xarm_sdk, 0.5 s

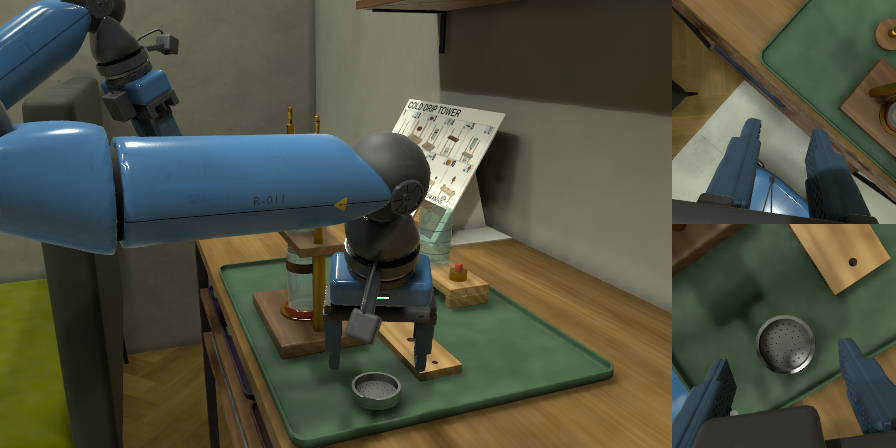R 598 -80 69, 13 32 -94, 92 -38 0, 80. L 422 289 238, 35 21 -91, 52 -86 0, 36. Base. Camera 372 -579 378, 32 90 -29, 94 -34 0
right.set_servo_cartesian([598.5, -79.8, 69.4, -179.8, -20.0, 67.3])
right.set_gripper_position(726)
left.set_servo_cartesian([422.0, 289.1, 237.8, -180.0, -24.0, 31.2])
left.set_gripper_position(323)
base.move(0.0, 0.0, 0.0)

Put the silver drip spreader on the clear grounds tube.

right.set_servo_cartesian([600.8, -75.8, 58.7, -179.8, -19.9, 67.3])
left.set_servo_cartesian([422.0, 289.1, 237.9, -180.0, -24.0, 31.2])
base.move(0.1, 0.0, 0.0)
